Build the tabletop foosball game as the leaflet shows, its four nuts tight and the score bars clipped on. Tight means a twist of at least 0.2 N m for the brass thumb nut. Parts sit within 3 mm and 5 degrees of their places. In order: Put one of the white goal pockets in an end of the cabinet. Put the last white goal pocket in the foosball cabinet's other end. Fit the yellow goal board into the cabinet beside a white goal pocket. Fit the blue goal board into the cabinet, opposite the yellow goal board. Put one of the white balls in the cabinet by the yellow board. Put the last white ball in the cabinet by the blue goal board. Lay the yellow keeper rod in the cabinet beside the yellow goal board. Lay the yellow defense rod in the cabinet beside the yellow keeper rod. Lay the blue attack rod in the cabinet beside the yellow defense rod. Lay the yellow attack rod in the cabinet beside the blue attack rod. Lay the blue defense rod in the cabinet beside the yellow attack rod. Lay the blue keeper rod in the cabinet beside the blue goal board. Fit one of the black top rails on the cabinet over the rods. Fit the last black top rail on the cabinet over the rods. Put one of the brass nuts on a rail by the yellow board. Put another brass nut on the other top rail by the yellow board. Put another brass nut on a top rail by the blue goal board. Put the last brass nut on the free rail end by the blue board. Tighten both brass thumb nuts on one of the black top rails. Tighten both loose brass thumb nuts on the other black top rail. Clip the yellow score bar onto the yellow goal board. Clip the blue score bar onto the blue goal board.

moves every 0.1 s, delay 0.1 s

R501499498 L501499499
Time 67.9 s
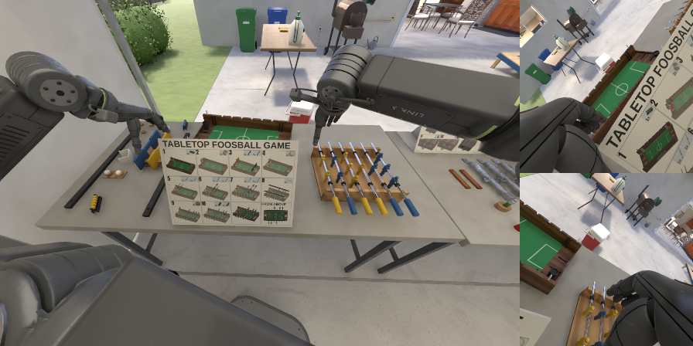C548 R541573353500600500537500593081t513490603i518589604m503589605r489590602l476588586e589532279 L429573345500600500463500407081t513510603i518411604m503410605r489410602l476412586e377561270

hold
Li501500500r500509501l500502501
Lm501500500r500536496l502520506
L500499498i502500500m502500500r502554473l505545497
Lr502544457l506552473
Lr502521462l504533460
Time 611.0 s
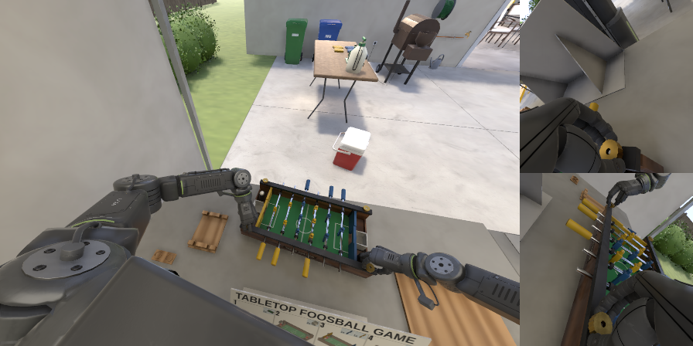C548 R591662288499600500423499563018t513522604i520552606m505553605r492535547l482535543e625566224 L486662326500600500469500595017t514477604i520447605m505446606r491465547l482465543e422593313

hold
Lt499485496r500499500
R500500498500498499500t501508498i499493497m500496498 L500498499500499500500t499491498i500504499m500505498
R500500498500496499500t500501500i500499500m500499500 L501498499500497500500t500498500i500501500m500501500r500501500e499496502
R500499498501492499500t500499500i500501500m500501500 L501498499500493500500t500501500i500499500m500499500r500501500e496492503
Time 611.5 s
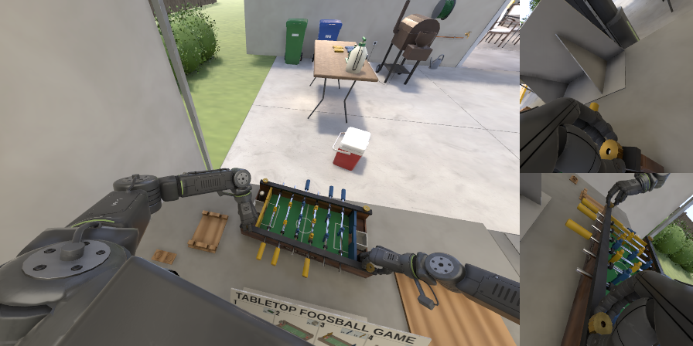C548 R592663288499600500423499563018t513521604i521552606m506553605r492535547l482535543e625566224 L486662326500600500468500595018t513477605i520447605m505446606r491464547l482465543e422593313

R500498498501485499500t500498500i499501500m500501500 L500497500500486500500t500501500i500498500m500498500e492487504
R500498499500476500500t500498500i499502500m500502500 L500497500500475500500t500501500i500497500m500498500e483485500
R500498499500467500500t500497500i499502500m500502500 L500498500500459500500t500502500i500497500m500497500
R499498499500459500500t500493500i500509499m500508499r500500501l500499502 L500498499500445500500t500506500i500492500m500492500r500500502l500501502
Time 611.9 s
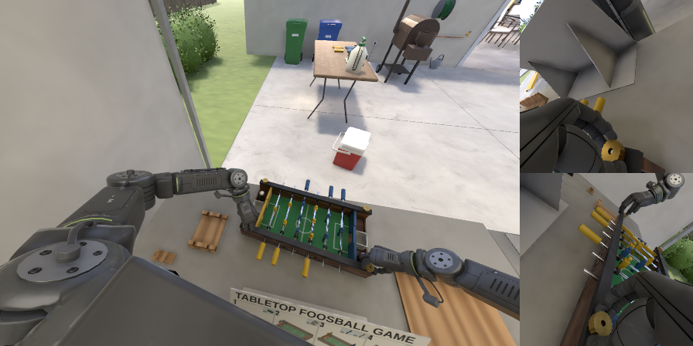C548 R591662288500600501412500548023t513519604i520555606m506556606r492535547l482535543e624567225 L486662326500600500452500588023t514480605i520444606m505444606r491465547l482465543e419590314

R499498499500455500500t500493500i500513498m500509499r500499503l500499503e492508529 L499499499500436500500t499507500i500492500m500492500r500501503
R499498499500454500500t500496500i500509499l501498504 L498499499500433499500r500501506l501502505
R499498499500454500500t500499500i500503500r500499506l501499504 L498499499501433499500t499502500l500501502
R499499499500455500500t500501500l500500503e488504535 L499499498501434499500m501499499l501502503e470498474
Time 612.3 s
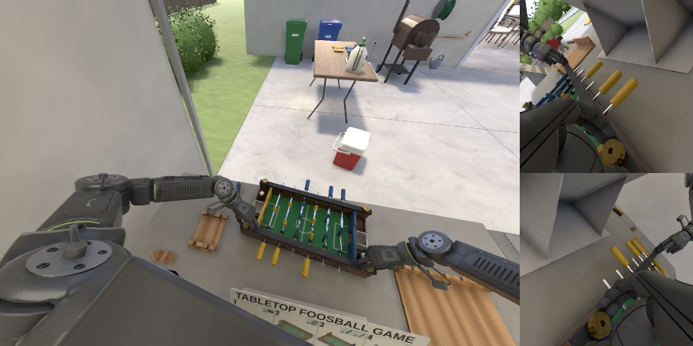C548 R592662288499600501400499501040t513513604i520566605m506564605r492534550l482533546e623570233 L486662326498600500407498536037t513486605i520436606m505436606r492466552l482466546e408587308

R500499499500455499500l500500502 L501498497501436498500r500500502l500501502
R500499499500456499500r500500502 L502498497501438497500r500500502l501501502
R500499499499455499500l500500501 L502498498501436498500
R500500499499454499500r500500501l500500501e484500533 L501498500502434498500l500500501
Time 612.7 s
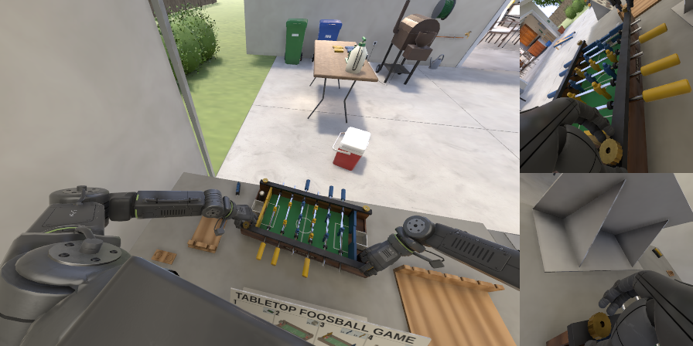C548 R592662287499600501412500453038t513514604i520565606m506565605r492534555l482533549e619571243 L486662325498600499406498467038t512486605i520436606m506435605r492467555l482468549e399587300

R500500499499453499500 L500498502503431499500
R500501499500455499500 L499498502503433499500
R500501499500465499500e488497522 L498499502502446500500
R499501499500476499500 L498499500502463500500
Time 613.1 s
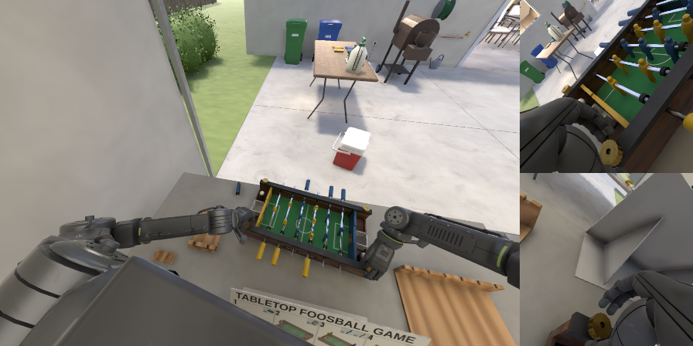C548 R592662287499600500446500416038t513514604i520565606m506565605r492534555l482533549e615571253 L487662326500600498452499412038t512486605i520436606m506435605r492466555l482468549e402601288

R499500500500484499500e492494515 L499500500502477501500
R499500499500488500500 L499500500501484501500
R499499499500489500500 L499500499501486501500
R500499499500490500500e496496507 L500500499500487501500
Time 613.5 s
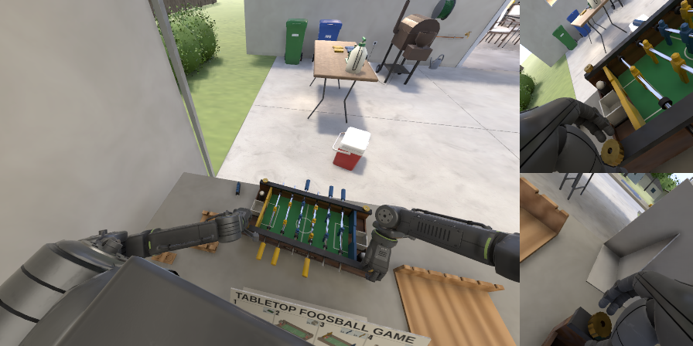C548 R591662287499600500464500407038t513514604i520565606m506565605r492534555l482533549e612570257 L486662326501600500479500402038t512486605i520436606m506435605r492466555l482468549e407609283

R500500499500490500500 L501500499500487500500
R500500499500490500500 L517494501502490497500e532534465
R499500499500490500500 L510495502502489498500e558552416
L496501499500489501500e563549402
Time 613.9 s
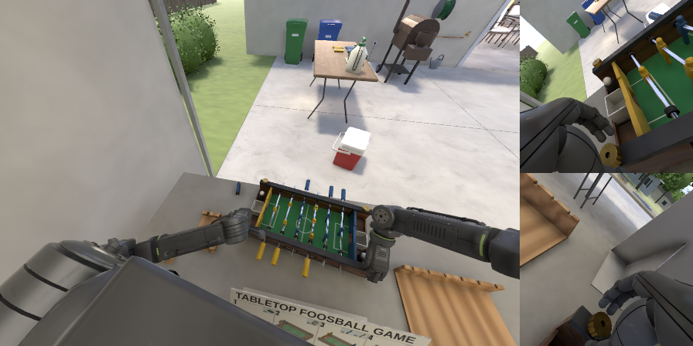C548 R592662287499600500475500403038t513514604i520565606m506565605r492534555l482533549e611569259 L489661326502600501491501400038t512486605i520436606m506435605r492466555l482468549e412614280

R500499498500496500500 L484506496e545529426
hold
L493503498
hold
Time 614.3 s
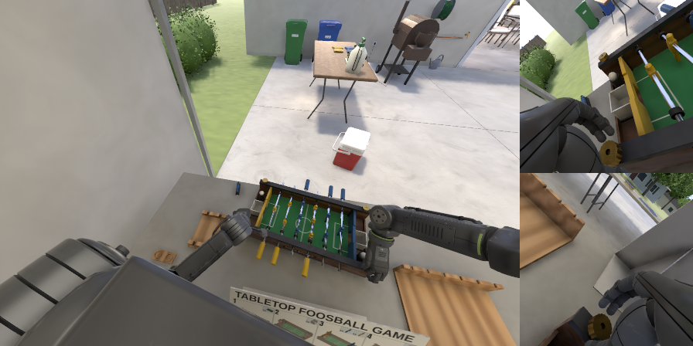C548 R591662287499600500479500402038t513514604i520565606m506565605r492534555l482533549e610569261 L486662326501600500500500400038t512486605i520436606m506435605r492466555l482468549e426626256

hold
hold
R500500498500501499500t500501500i500498500m500499500 L499499498500501500500t500497499i500503499m500501500
R500500499500503499500t500505500i500494500m500495500 L499500498500503500500t500493499i500506499m500505500
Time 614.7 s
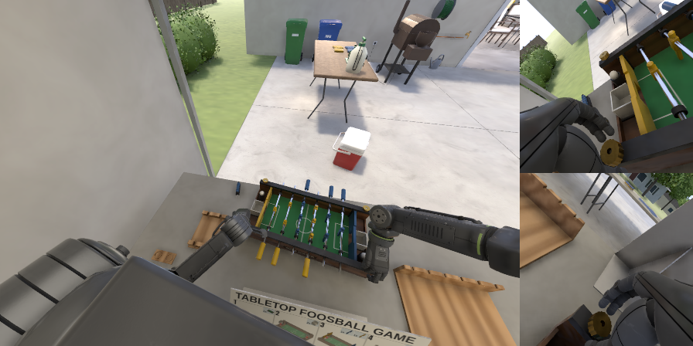C548 R591662287499600500479500402038t513514604i520565606m506565605r492534555l482533549e611569260 L486662326500600500500500400038t512486605i520436606m506435605r492466555l482468549e427626254

R499500499500504500500 L499500499500504500500i500505500
R499500500500504500500t500504500i500494500m500495500 L500500499500504500500t500496500i500504500m500505500
R499500499500504500500t500504500i500494500m500495500 L500500499500504500500t500497500i500504500m500505500
R499500499500505500500t500504500i500494500m500495500 L500499499500505500500t500497500i500504500m500505500
